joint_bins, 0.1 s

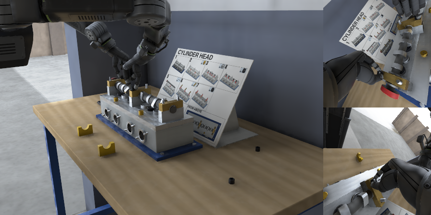R joints 91 32 -109 93 127 -57 -77, 450 -47 174, 0 -1 -100, -51 86 -1, 3, tips 12 28 104, 13 51 106, 5 37 62, -8 34 55, -18 33 50. L joints 101 52 -123 114 58 -35 44, 503 154 172, -1 1 -100, -81 59 1, 1, tips 12 -29 104, 15 -49 106, 6 -37 58, -8 -34 53, -17 -33 47. Torso joints 833. Base. Camera -41 -1058 442, 49 82 -30, 85 -52 -3

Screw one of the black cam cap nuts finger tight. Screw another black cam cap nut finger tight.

137 132 116 140 118 151 160 1 128 130 127 128 126 127 128 128 128 128 128 128 129 128 127 125 127 132 119 176 128 60 0 128 128 128 128 128 128 128 128 128 128 128 128 128 128 128 128 128 128 128
